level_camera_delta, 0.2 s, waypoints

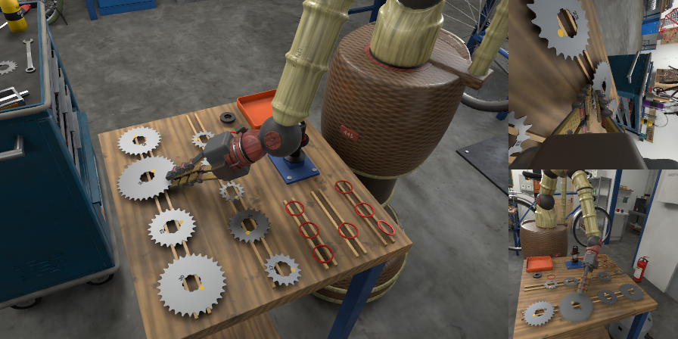R -160 639 603, -81 58 13, -57 -82 9, 7. Base. Camera 668, 2 71 70, 100 -3 0

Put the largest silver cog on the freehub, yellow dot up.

R502481500500501499493 B500500500
